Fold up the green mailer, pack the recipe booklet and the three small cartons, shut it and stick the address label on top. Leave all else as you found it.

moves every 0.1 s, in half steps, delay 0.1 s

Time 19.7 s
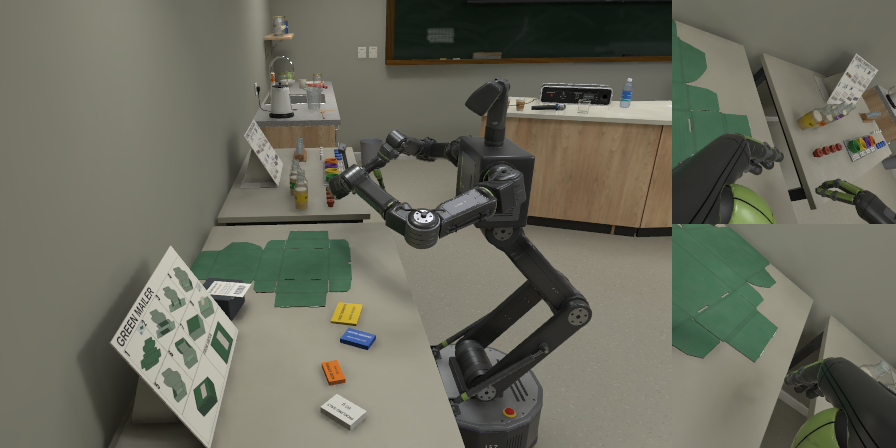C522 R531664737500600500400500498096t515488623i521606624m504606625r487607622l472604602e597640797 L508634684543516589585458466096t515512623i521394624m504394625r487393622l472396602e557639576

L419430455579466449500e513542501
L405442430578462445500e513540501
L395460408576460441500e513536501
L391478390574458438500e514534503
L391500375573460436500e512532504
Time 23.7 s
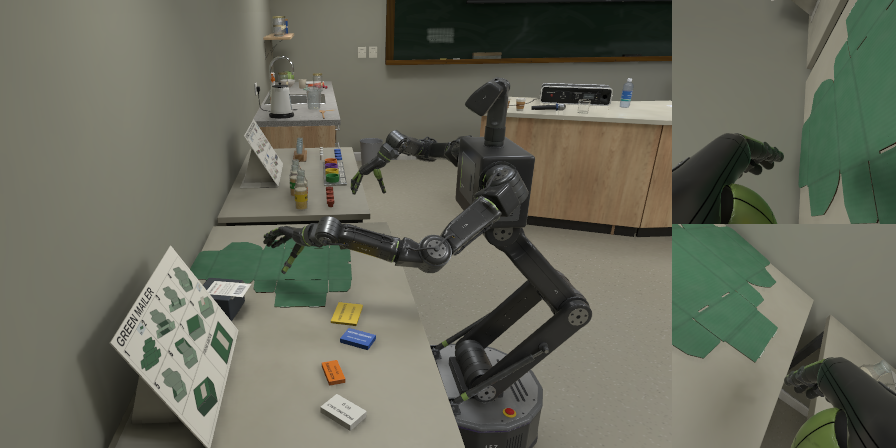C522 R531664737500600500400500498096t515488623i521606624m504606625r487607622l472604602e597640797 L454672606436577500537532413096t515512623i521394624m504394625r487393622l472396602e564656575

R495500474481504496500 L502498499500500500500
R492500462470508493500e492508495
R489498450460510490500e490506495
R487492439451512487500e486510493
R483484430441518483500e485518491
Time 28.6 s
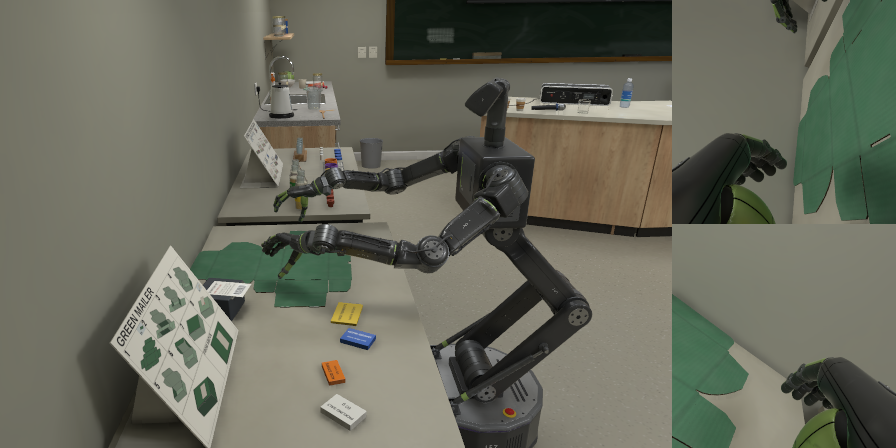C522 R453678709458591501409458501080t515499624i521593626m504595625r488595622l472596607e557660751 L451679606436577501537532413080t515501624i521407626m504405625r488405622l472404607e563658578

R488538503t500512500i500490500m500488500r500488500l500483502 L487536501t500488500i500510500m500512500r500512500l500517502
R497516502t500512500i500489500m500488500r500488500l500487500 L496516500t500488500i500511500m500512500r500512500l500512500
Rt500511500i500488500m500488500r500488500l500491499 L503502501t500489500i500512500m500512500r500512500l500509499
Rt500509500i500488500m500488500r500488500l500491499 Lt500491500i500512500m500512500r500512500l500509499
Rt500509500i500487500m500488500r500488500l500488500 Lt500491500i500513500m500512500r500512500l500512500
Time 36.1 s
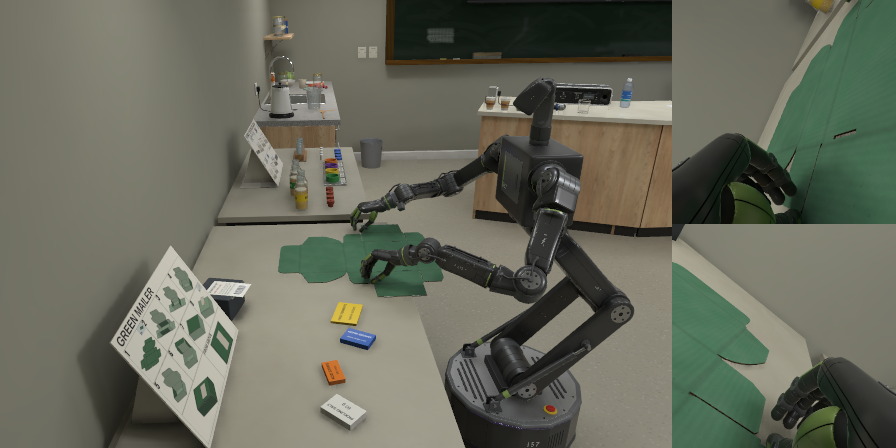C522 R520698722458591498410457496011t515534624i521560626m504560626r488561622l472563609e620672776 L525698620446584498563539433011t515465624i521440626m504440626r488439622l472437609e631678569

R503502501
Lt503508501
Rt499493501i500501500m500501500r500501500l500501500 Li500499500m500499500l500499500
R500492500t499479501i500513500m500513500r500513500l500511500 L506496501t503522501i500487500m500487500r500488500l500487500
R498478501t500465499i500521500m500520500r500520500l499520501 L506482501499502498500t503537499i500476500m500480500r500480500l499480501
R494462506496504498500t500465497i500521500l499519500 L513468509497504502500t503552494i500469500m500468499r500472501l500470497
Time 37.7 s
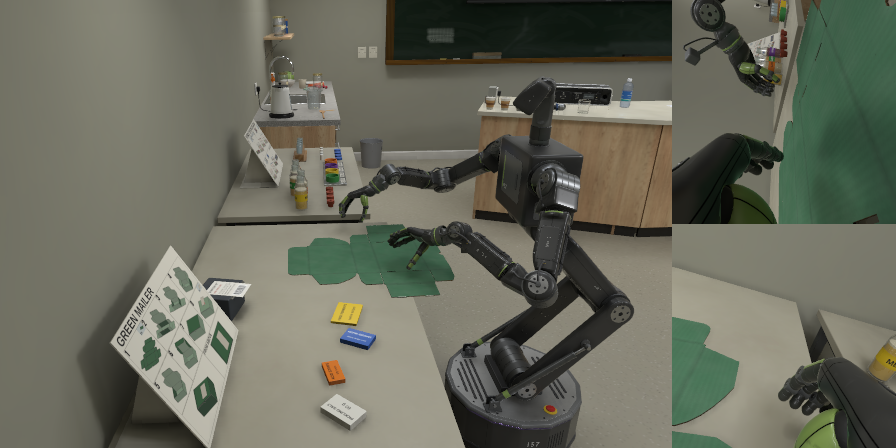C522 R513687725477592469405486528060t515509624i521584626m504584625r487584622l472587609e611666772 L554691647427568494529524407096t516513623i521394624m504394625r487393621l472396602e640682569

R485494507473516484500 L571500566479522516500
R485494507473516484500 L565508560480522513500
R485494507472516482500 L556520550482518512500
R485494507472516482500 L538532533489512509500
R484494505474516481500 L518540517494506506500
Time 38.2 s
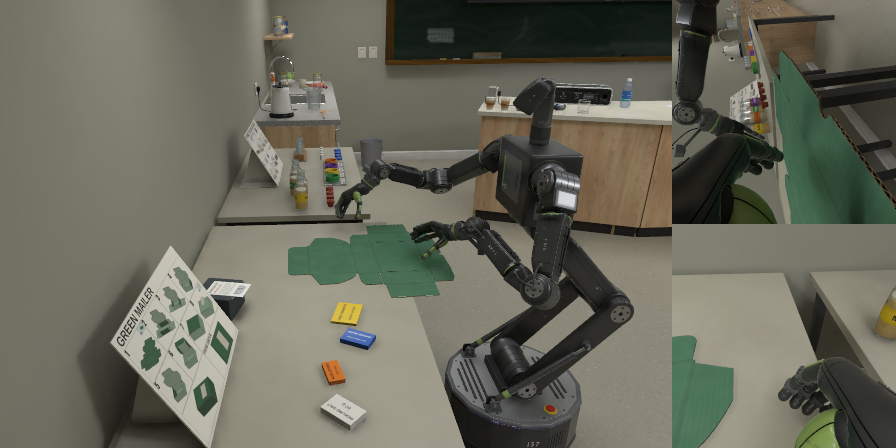C522 R509686726485584447410511543060t515509624i521584626m504584625r487584622l472587609e607665768 L572693663417555498507506400096t516513623i521394624m504394625r487393621l472396602e643688576

R484496505474516481500 L507540507498504504500
R486496504472516482500 L503532501499502503500
R487498506472516482500 L501524497499500503500
R487496506473516484500 L501524497
R485496507475516483500 L499518498501500502500
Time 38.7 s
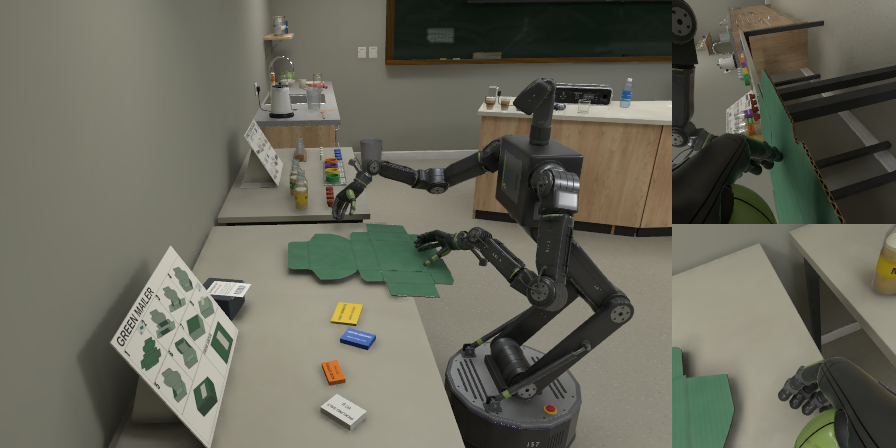C522 R505685727489568428422539549060t515509624i521584626m504584625r487584622l472587609e602664764 L574702666414551499504504400096t515512623i521394624m504394625r487393621l472396602e649690577

R484496505474516481500 L499512498
R486494504472516482500 L502504499501500502500
R489498505472516482500 L502500499
R487496506472516482500
R486496504474518481500
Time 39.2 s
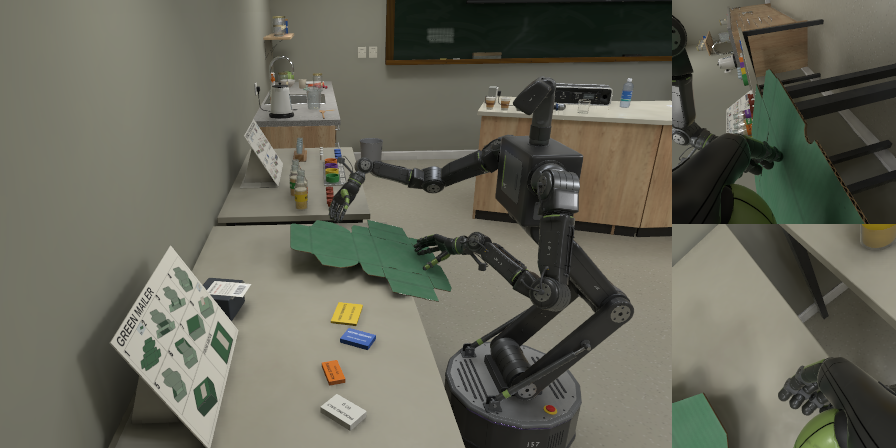C522 R500684729487549414438564545060t515509624i521584626m504584625r487584622l472587609e598661760 L574705666414550499504504400096t515512623i521394624m504394625r487393621l472396602e651690577

R488496503475516483500
R488498503473516484500 Lt501499500
R488496503472516482500
R489496502474516481500
R488496500475516483500
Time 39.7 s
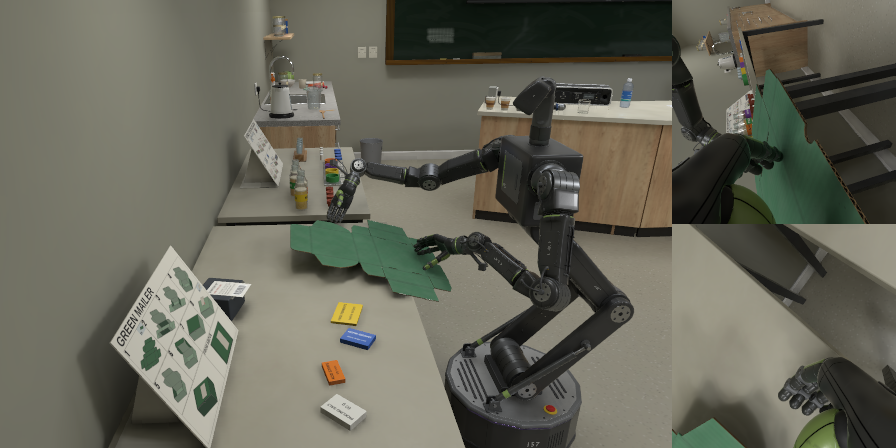C522 R496683730479527406457584533060t515509624i521584626m504584625r487584622l472587609e593656756 L574705666414550499504504400096t515512623i521394624m504394625r487393621l472396602e651690577

R488498493476514485500 L502500499
R489496472481510489500
R489494450488508493500
R490496430495504496500
R492498417 Lt502500500
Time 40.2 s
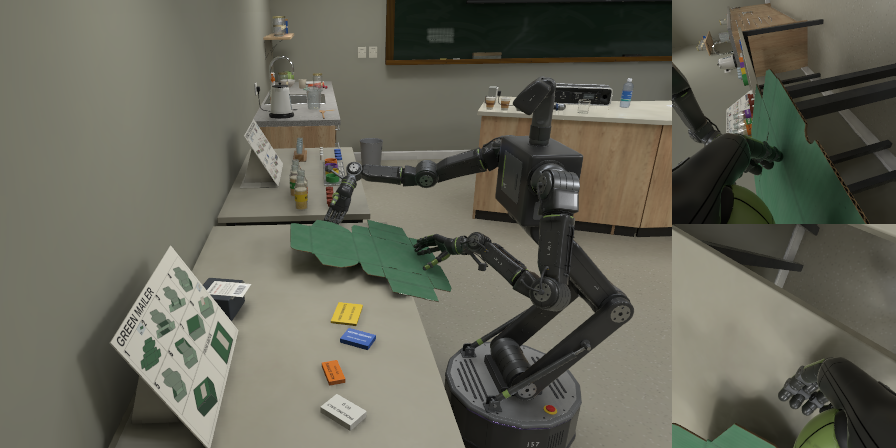C522 R492682724470510405471594519060t515509624i521584626m504584625r487584622l472587609e589652750 L574705666414550499504504400096t515512623i521394624m504394625r487393621l472396602e651690577

R491498413 Lt502499500
R492498417
R493496433 L502496499t502498500
R497496454 L502494499
R501498476 L503484501t501497500
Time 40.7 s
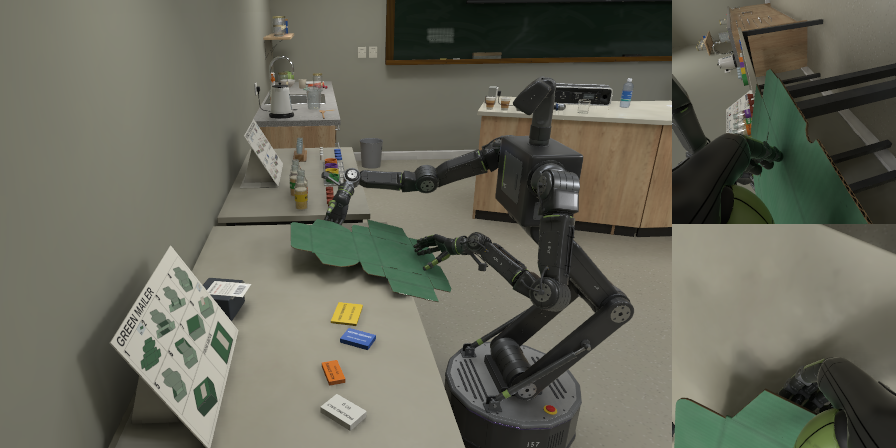C522 R488682703470510405472594519060t515509624i521584626m504584625r487584622l472587609e587654740 L574705666414550499504504400096t515511623i521394624m504394625r487393621l472396602e651690577

R502498492 L504472502501500497500t501497501
L498464501500500496500t500499501
L489458498500500496500t499502501
L472460497501500494500t499503500
L452468495
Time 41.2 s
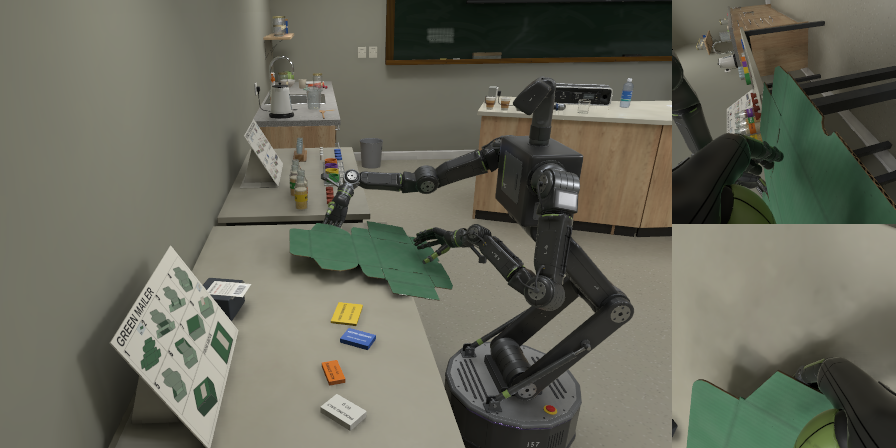C522 R488682699470510405472594519060t515509624i521584626m504584625r487584622l472587609e587654738 L573698666415553499504504400096t516509623i521394624m504394625r487393621l472396602e646689576

L437476495501500497500
L430478495500500496500t500501500
L428480496501500494500
L431484497
L443492496501500497500
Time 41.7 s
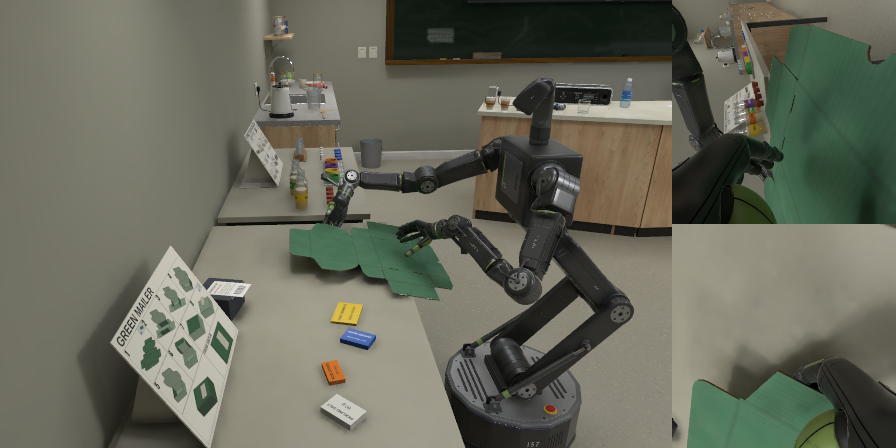C522 R488682699470510405472594519060t515509624i521584626m504584625r487584622l472587609e587654738 L556692665418557499504504400096t515512623i521394624m504394625r487393621l472396602e629683577

L460502497
L478514500
L494524499
L502528499
L503528501
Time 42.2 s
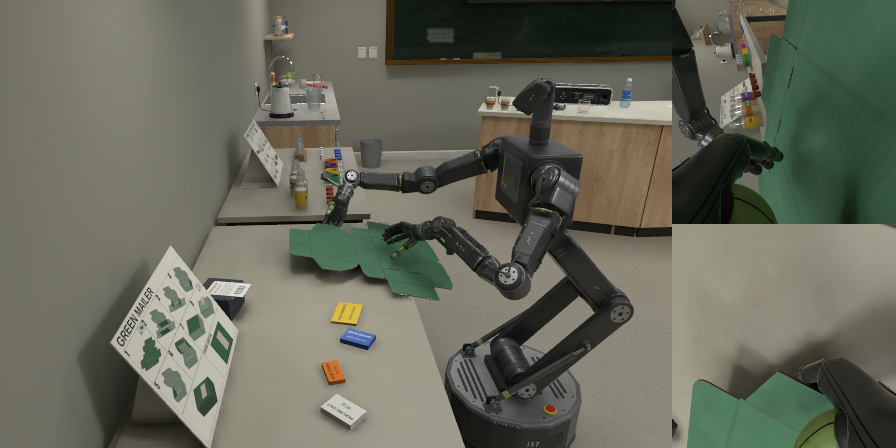C522 R488682699470510405472594519060t515509624i521584626m504584625r487584622l472587609e587654738 L546694665418558499504504400096t516512623i521394624m504394625r487393621l472396602e624681579

L503528501
L503528501
L503524498
Rl501499500 L503516498
Lt506499501
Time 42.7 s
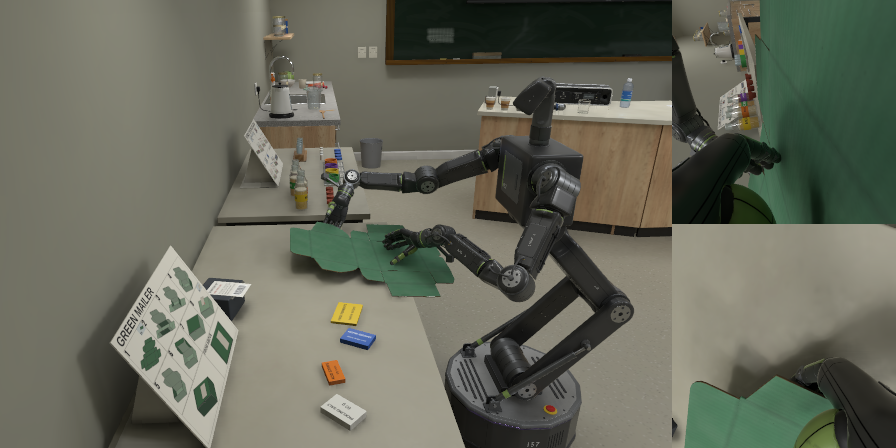C522 R488682699470510405472594519060t515509624i521584626m504584625r487584622l472588609e587654738 L546700665418557500504505400096t511513622i518394624m504394625r487393621l472396602e627683579

L502512499t507499501
Lt508499501i504500500
Rl501499501 L502514499t509498501i505500500
L501518497t510498501
Rl501498501 L501520497i506500500
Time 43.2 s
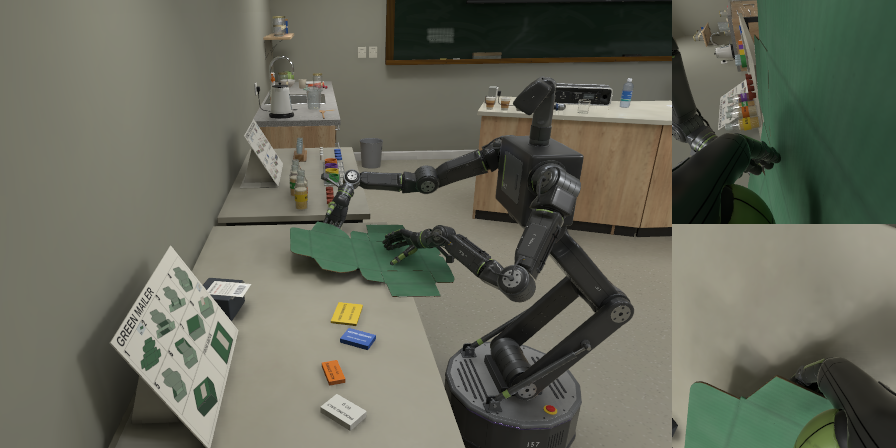C522 R488682699470510405472594519060t515509624i521584626m504584625r487584622l472588609e587654738 L546700665418557500504505400096t511514622i518394624m504394625r487393621l472396602e627683579

Rl500499500 Lt511497502i506501501
Lt512496502i507501501
hold
R502498499l501498500 Lt513496502i508501500
Rr500500499 Lt513496502
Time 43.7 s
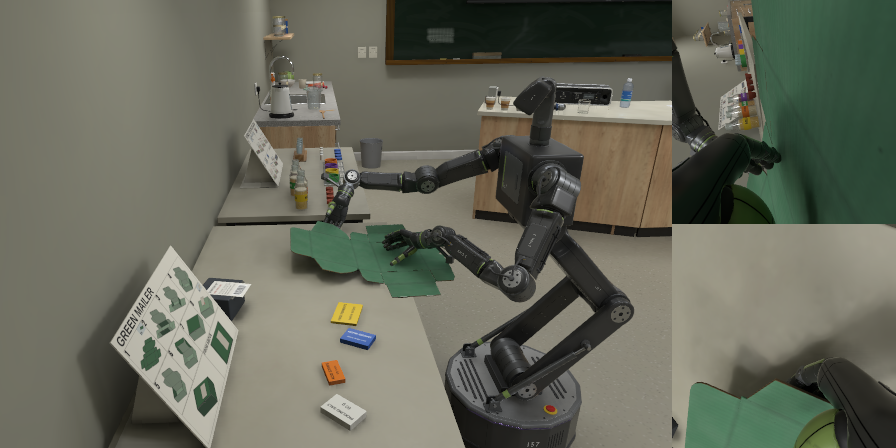C522 R488682699470510405471594519060t515509624i521584626m504584625r487585622l472588609e587654738 L546700665417556499504505400096t512514622i519394624m504394625r487393621l472396602e627683580

R502498496m500500501l501498500 L501520497t514495502i508501500
R502498489 L496520498498502497500t514495502i508503501
R503498486 L489520498498504497500i508504502
R502498484 L478522495498504494500t513494502i507506502
R500500486 L472524494498504494500t512492502i506507502
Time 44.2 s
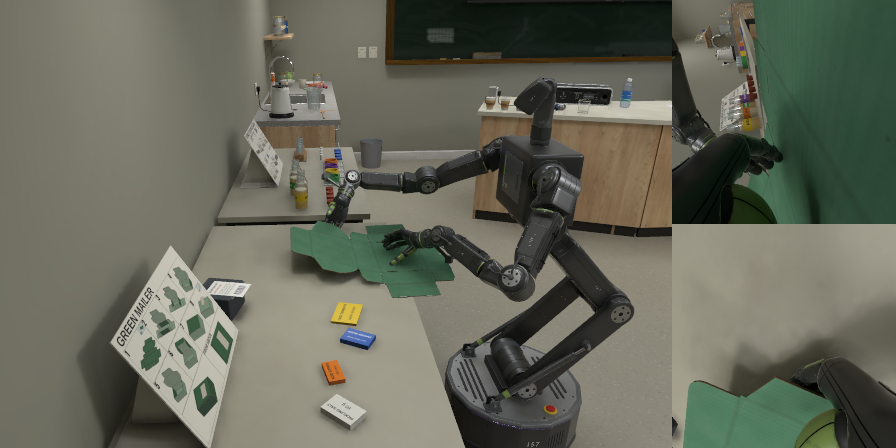C522 R489681698470510405471594519060t515509624i521584626m504585626r487585621l474587609e587654738 L545700665417556501502505400096t515515622i521395624m504394625r487393621l472396602e626682579

Rr500499501 L470524493498504497500t512492503i505508502
Rl499498501 L474526493498504497500t512490503i505509503
Rl498498501 L478526492t511489503i504511503
Rm500500499 L486526493t511489503
hold
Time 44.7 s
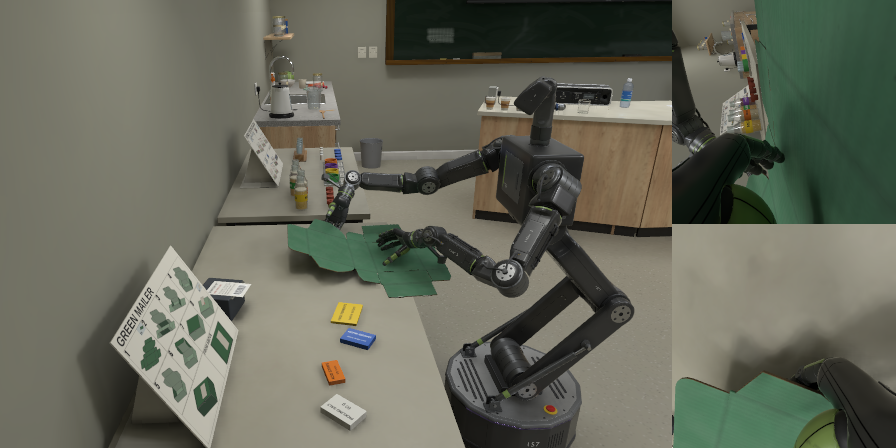C522 R489681697470510405471594519060t515509624i521584626m504585626r487585622l474587609e587655737 L539700665418556504499506400096t516515622i522397625m504394625r487393621l472396602e621678579

L493526493t511488503i503511502
Rl498498501 Lt511488504
Rr500499499 Lt511488504i503511503
Lt510487504i503512503
Rl499498500 Li503511502
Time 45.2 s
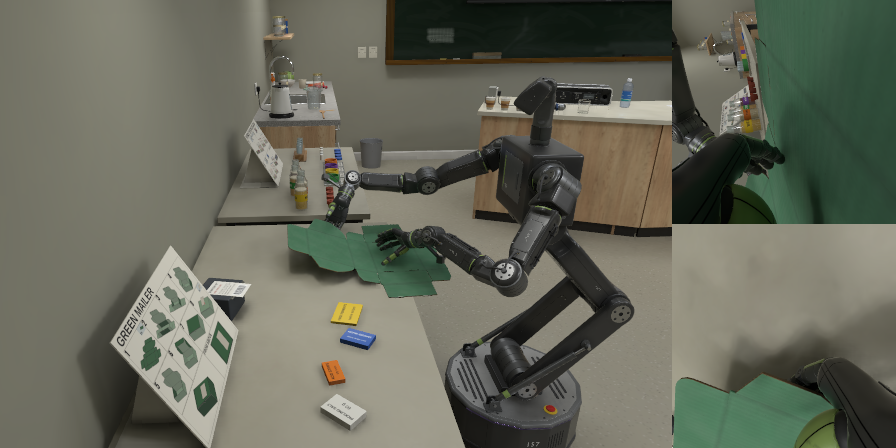C522 R489681697470510405471594519060t515509624i521584626m504585625r487585622l472587609e587655737 L539700666418556504499506400096t516514622i522398625m504394625r487393621l472396602e620678579

Li503511502
Rl499499500 L496520493
L497510492t510488503
L500498493t510488503
L508486495i503509502e502502499
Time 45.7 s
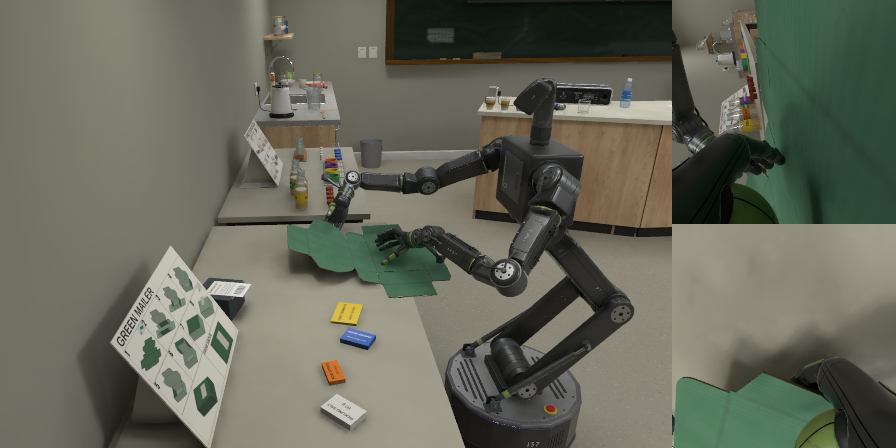C522 R488682697470510405471594519060t515509624i521584626m504585625r487585621l472587609e587655737 L538699665418557504499505400096t517511624i522401626m504394625r487393621l472396602e620678579

Rl500499500 L530482495499496498500t507493502i501507502e518512498
Rr500499501 L555486493500490500500t505497501
L563496490500486500500t503501500i499498499
L557506489500488500500t500503499i498488497
Rl500501500 L538514492500492500500t498505498i498485496
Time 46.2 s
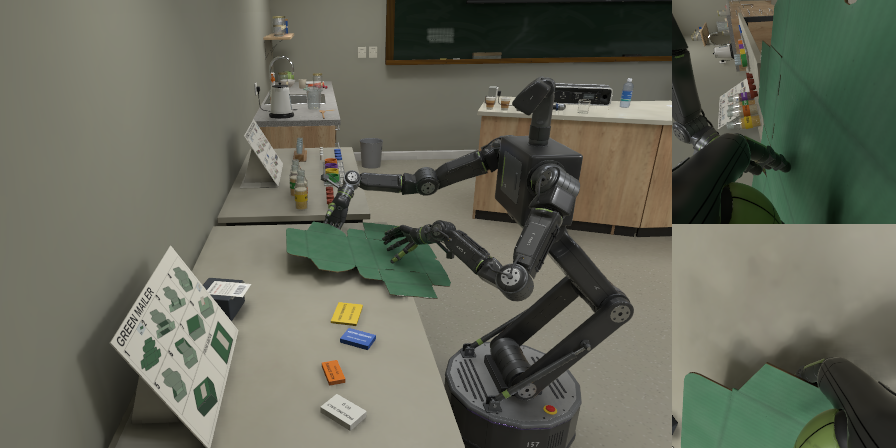C522 R488682696470510405471594519061t515509624i521584626m504585625r487584622l472586609e587655737 L547696663418558498505504400086t523503626i523410628m504394625r487393621l472396602e626682578

Rr500501500 L517526496t495507498i498488497
L503530498t496507498
Ri500500499 L497530495t500507498
L487526494501502497500t504506498
Rl501500500 L476522492499506498500t507505499
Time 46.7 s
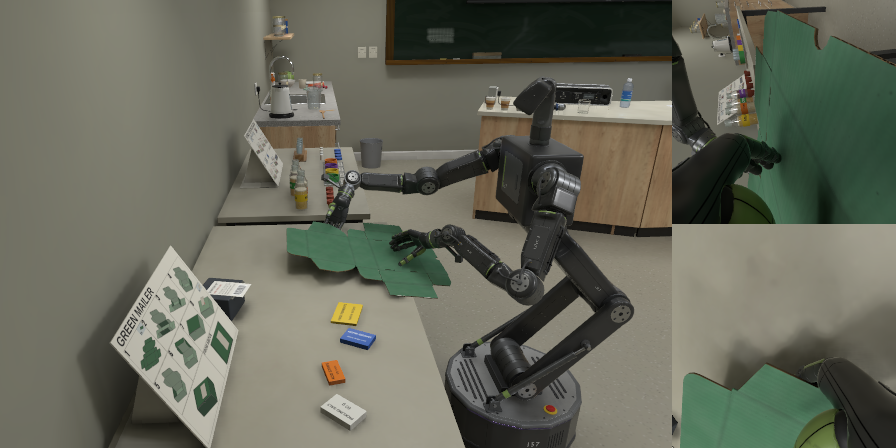C522 R489681696470510405471594519061t515509624i521585625m504585625r487585622l472587609e587655737 L552700662418557496508505400096t510510623i517394624m504394625r487393621l472396602e633685578

Ri500499500 L472520490498506497500t509503499
L474520489498506497500t511500501
L480518491t512498502i505504502
Rl500498501 Lt514496502i505505502
Rm500499500r500499499 Lt513495502i506505502
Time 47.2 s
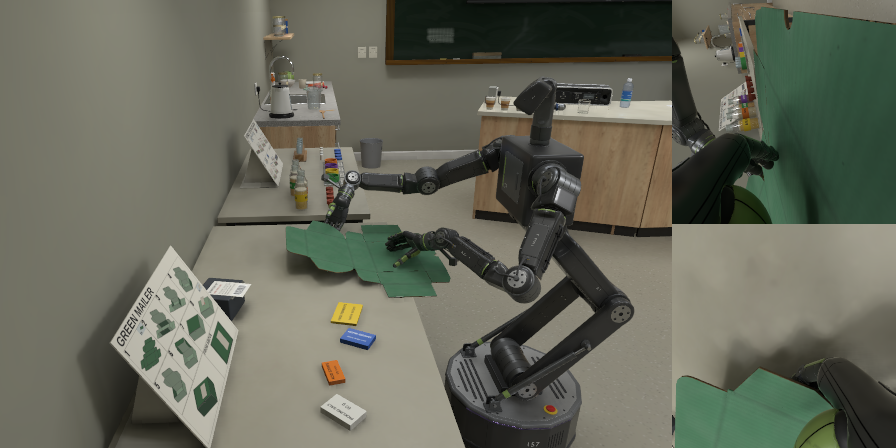C522 R489682696470510405471594519061t515509624i521584625m504585625r487586622l473588609e587655737 L548701662417556501503505400096t510517621i517391623m504394625r487393621l472396602e629681576

Lt513494502i506506502
Rl499498500 Lt513493503i506507503
Rl499498500 Lt515492504i507508503
Lt514491504i507509503
Rl499498500 Lt515490504
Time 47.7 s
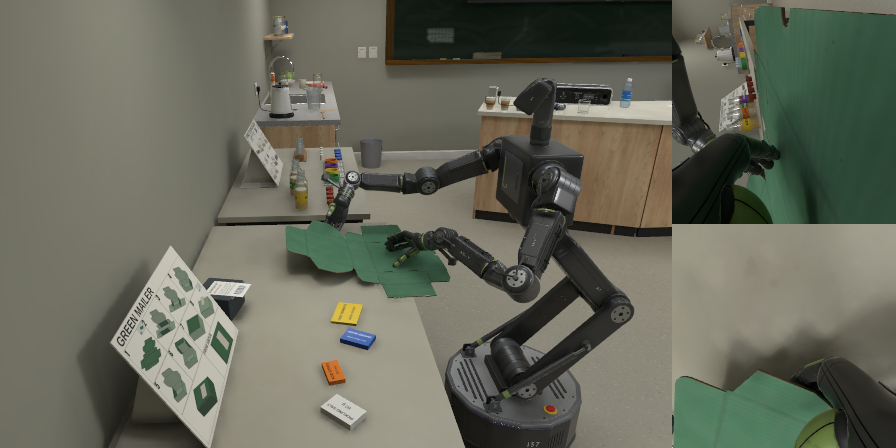C522 R489682696470510405471594519060t515509624i521584625m504585625r487585621l473587609e587655737 L547700662417556501503505400096t512517621i519391623m504394625r487393621l472396602e628681576

R503496498503500501500t500504500i500497500 L498524494t514489504i506510503
R511494495505498504500t501517499i500491500m500496500r500498500l500498500e510518515 L498528494t514488504i506511503
R523490492509494511500t502531495i500484499m500492499r500496500l500497501 L500530496t514487504i506512504
R535486487514490517500t503535491i499481498m500490499r500495500l500496501 L500532496t515486504i506514504
R543484482517490522500t499490501i500502500m500498500 L498534494t515485505i506516505
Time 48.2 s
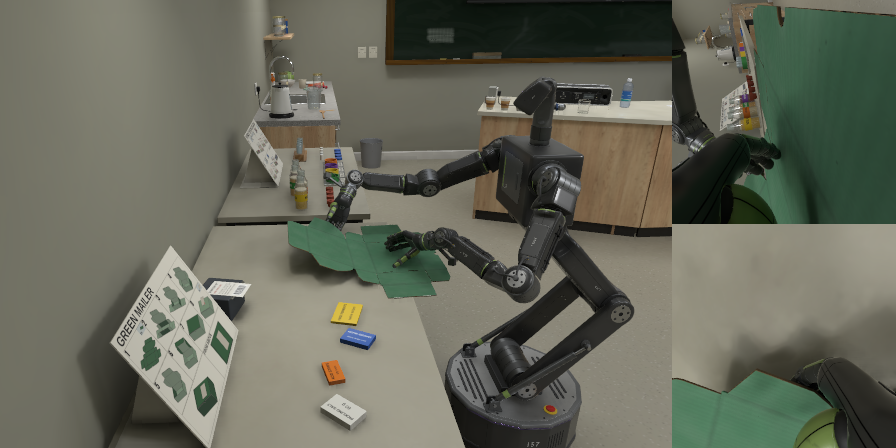C522 R491681696472513405467592522040t516525623i521578625m504581625r487584621l473586609e590659740 L547700662417556501503505400096t513517621i520391622m504394625r487393621l472396602e628682576

R547482481519488526500t498477504m500502501l499498500 Lt516484505i506518505
R549482483520486527500i500511501 Lt517482505
R546480487517488527500l499498500 Lt518482505
R543480489517488527500i499503500l499497500 Lt519481505
R538480492518488529500r500498501l499496500 Lt519480505
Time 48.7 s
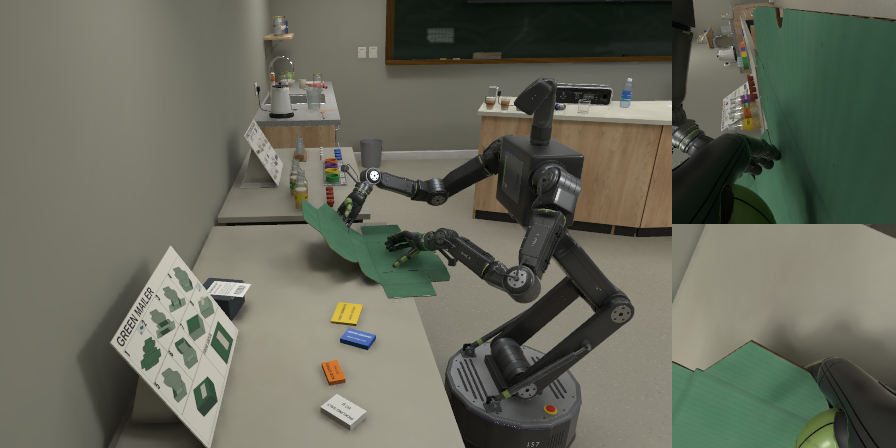C522 R504676692477524406443575533051t515515624i521582625m504580625r488581621l473584609e599671747 L547700662417555501503506400096t512517621i520392623m504394625r487393621l472396602e629682576

R536482496518486529500i500499500 Lt519479505i507517504
R537484498516486528500 Lt520478505
R535486499516486528500i501497500r500498500 Lt520478505i508517505
R534486497518484529500 Lt521478505
R533488500518484529500i500498500r500497499 Lt521477505i508517505
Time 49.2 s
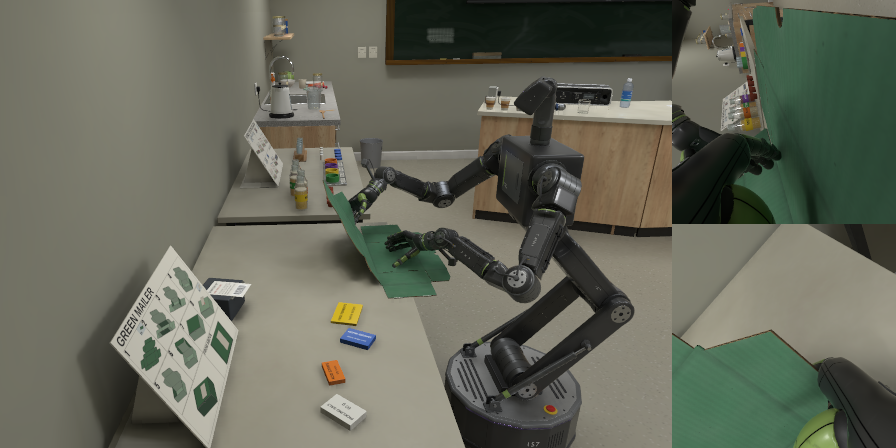C522 R515673691481534408421551536052t515514624i521582625m504580625r488581622l472581609e607676755 L547700662417555501503505400096t513515622i520392623m504394625r487393621l472396602e628682576

R533490500517484527500i500498500
R533492500517482527500m500497500l500501500 Lt521478504
R533494500519480526500r500496499l501502500 Lt522479504
R537496498519480526500i499497500m500496499
R541498497517480527500m500495499e528494539
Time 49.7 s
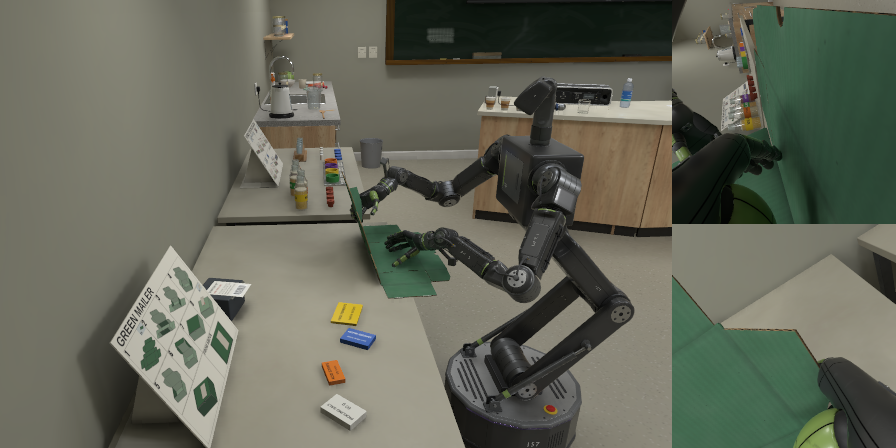C522 R524671693484545412407523529053t515514624i522582626m504582626r488580622l472581609e615677763 L547700662417555501503505400096t513512623i521393624m504394625r487393621l472396602e628682576

R547502498517480527500i499494500r500497500
R553508501516478528500i499493500m500494499
R558512501515478526500i499491499m500493498
R558518501514480525500i499490499m500492498 Lt522480503
R550520503510482522500i500498500r500499500 Lt522481503
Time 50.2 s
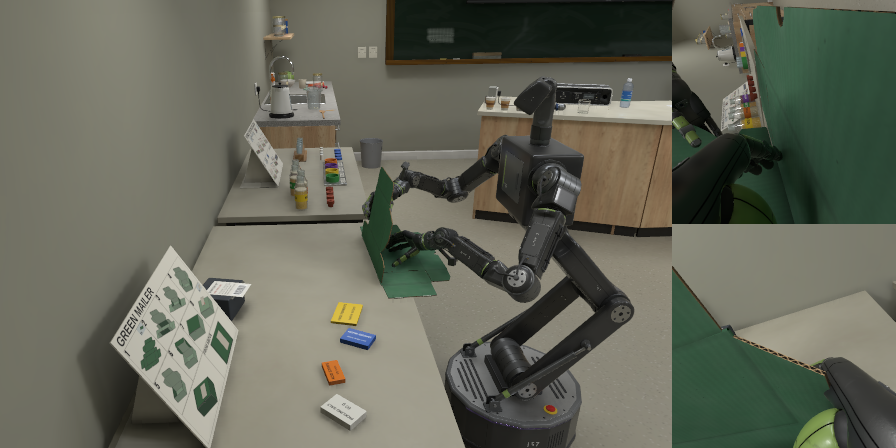C522 R538673695486552416401494513050t515514624i521578626m504580625r487579621l473582609e626677774 L547700662416555501503505400096t513512623i521393624m504394625r487393621l472396602e628681576

R543522503507486519500i500501500
R530518502504490514500i500503500m500496500 Lt522482503
R518512498504492509500
R502504496504498502500i500502500
R488496493500504493500
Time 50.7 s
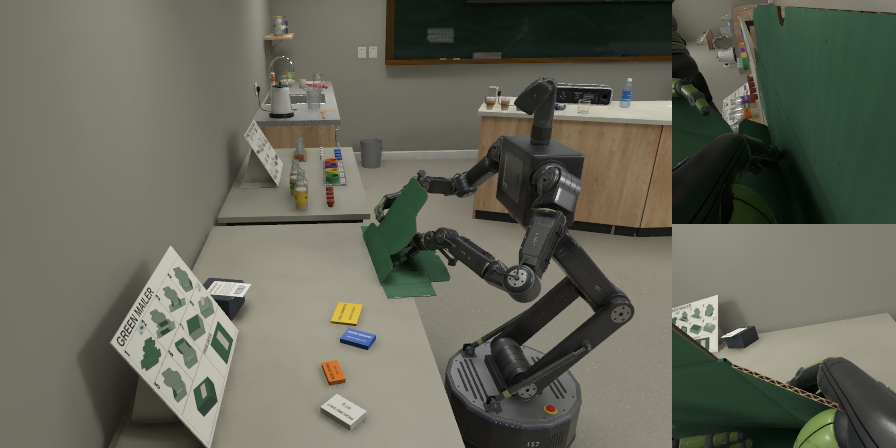C522 R548677697486555417403477501050t515514624i521578625m503580625r487581622l473582609e636675782 L547700662416555501502505400096t514511623i521393624m504394625r487393621l472396602e628681575

R469486489497508485500r501497500
R451480487496514479500 Lt522483503
R440480484494518473500m501497500
R437484484493520471500r501500500
R436490486490520470500m501499500r500502500
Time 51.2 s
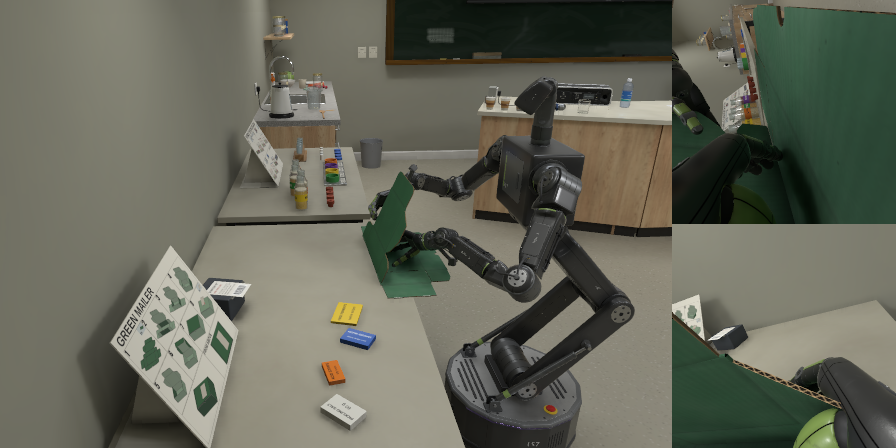C522 R541673695487553416401491510049t515514624i521579625m504576625r488578622l473582609e628677776 L547700662416555501502505400096t514511623i521393624m504394625r487393621l472396602e628681575

R440496489488520470500m500501500
R445500493488520470500m500503500 Lt523483503
R448502498486520471500t500501500m500504500 Lt523484503
R451502501484520472500
R454504503484518472500
